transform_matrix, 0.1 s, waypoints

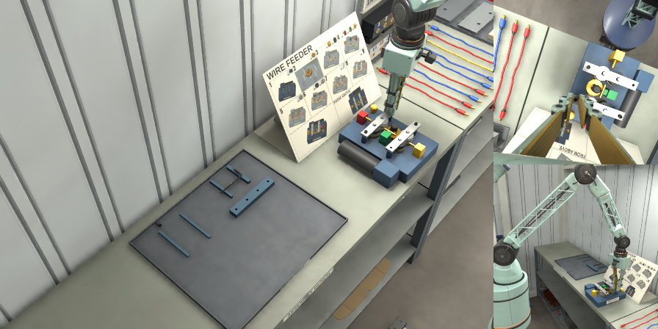R 699 -278 890, 0 0 -100, -22 98 0, 15. Base. Camera 122 929 2099, 46 -46 -76, -73 -69 -3
matrix: -0.976 -0.216 -0.001 0.699 -0.216 0.976 0.003 -0.278 0.000 0.003 -1.000 0.890; gripper: 0.015
base: 0.000 0.000 0.000

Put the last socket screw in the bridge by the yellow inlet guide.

matrix: -0.974 -0.227 -0.002 0.706 -0.227 0.974 0.002 -0.271 0.001 0.002 -1.000 0.910; gripper: 0.019
